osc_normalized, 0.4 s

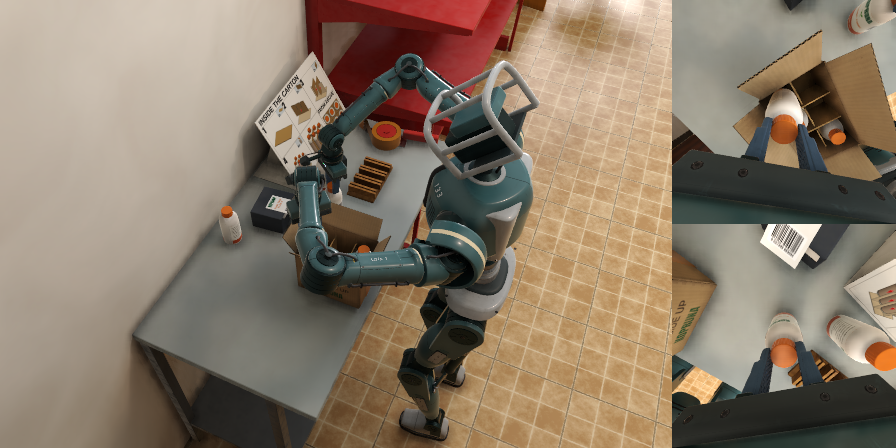R 486 -109 1003, 0 0 -100, 77 -64 0, 32. L 435 162 1116, 0 0 -100, -72 -70 0, 33. Base. Camera -48 1089 2432, 25 -58 -78, -92 -39 -1

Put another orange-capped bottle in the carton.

[0.000, 0.000, 0.000, 0.000, 0.000, 0.000, 0.79, 0.002, 0.002, -0.062, 0.000, 0.000, 0.000, 0.57, 0.000, 0.000, 0.000]
